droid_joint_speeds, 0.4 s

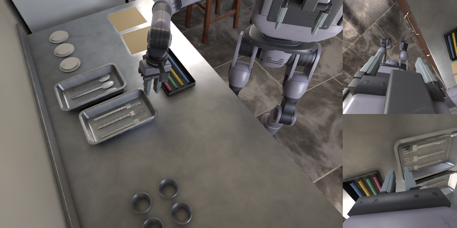R joints 79 55 -67 74 -112 94 -29, 548 -454 98, 18 -17 -97, 68 -69 24, 26. L joints 115 0 -75 83 -66 107 -91, 339 -40 288, 0 0 -100, 0 -100 0, 94. Torso joints 355. Camera 1050 -196 764, -52 -20 -83, -30 95 -4

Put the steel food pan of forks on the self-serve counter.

[-0.19, -0.04, -0.05, -0.17, -0.05, -0.28, -0.07, 0.73, 0.00, 0.00, 0.00, 0.00, 0.00, 0.00, 0.00, 0.00, 0.000]
